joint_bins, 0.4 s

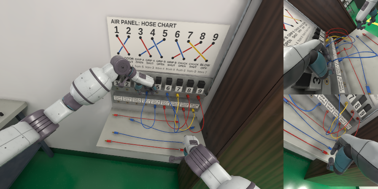R joints 67 50 -70 112 28 -65 48, 702 -177 51, 14 -13 -98, 96 27 10, 4, tips 24 41 133, 26 76 135, 8 54 93. L joints 66 30 -33 88 62 -72 -33, 842 149 217, 28 1 -96, -49 86 -14, 0, tips 27 -44 134, 27 -73 137, 8 -56 78. Torso joints 537. Base. Camera 276 -102 708, 70 35 -63, 48 -88 4

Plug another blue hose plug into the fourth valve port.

128 128 128 128 128 128 128 9 128 128 128 128 128 128 128 128 128 127 127 129 130 135 120 133 14 128 131 128 127 124 127 128 128 128 128 128 128 128
